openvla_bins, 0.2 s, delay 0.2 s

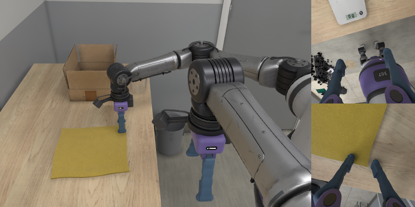R -129 78 1034, -3 83 56, -14 -55 82, 46. L 86 136 545, -3 83 56, -6 -56 83, 100. Camera 1543, 3 -83 -56

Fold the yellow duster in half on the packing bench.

128 129 129 128 128 128 117 128 128 128 128 128 128 255
